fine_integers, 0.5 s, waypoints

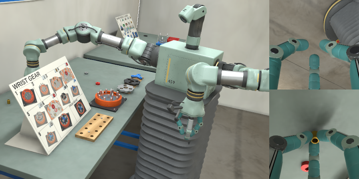R 385 -705 27, 0 0 -100, -13 99 0, 8, tips 0 -11 146, 12 6 146, -10 5 146. L 409 165 141, 0 0 -100, -16 -99 0, 21, tips 0 18 146, 16 -9 147, -16 -9 147. Base. Camera 1296 403 676, -81 -44 -39, -51 85 11
38532,-70516,2722,2085,-31320,-12,807,0,-1123,14591,1214,650,14605,-969,543,14625,40919,16485,14095,-31298,2494,11,2107,0,1842,14634,1606,-942,14663,-1628,-893,14661,0,0,0

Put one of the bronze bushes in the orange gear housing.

38549,-70524,11559,2100,-31323,4,0,0,-47,14061,-245,-90,13762,397,-239,13777,40906,16518,14106,-31307,2493,6,2089,0,1800,14621,1604,-942,14615,-1680,-934,14639,3,0,0
